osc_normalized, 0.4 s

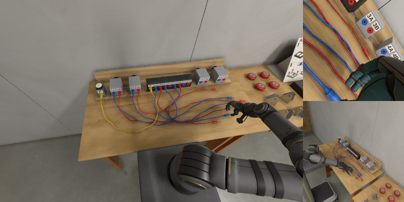R 326 -363 891, 3 -11 -99, 100 8 3, 23, tips 13 22 104, 20 57 105, 6 57 105. Base. Head -9 55. Camera 10 147 1553, 57 -9 -82, -15 -99 0

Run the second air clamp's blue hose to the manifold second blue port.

[-0.010, 0.032, -0.141, 0.000, -0.001, -0.007, 0.44, 0.000, 0.000, 0.000, 0.000, 0.000, 0.000, 0.000, 0.000, 0.000, 0.000, 0.000, 0.000, 0.000, 0.000]
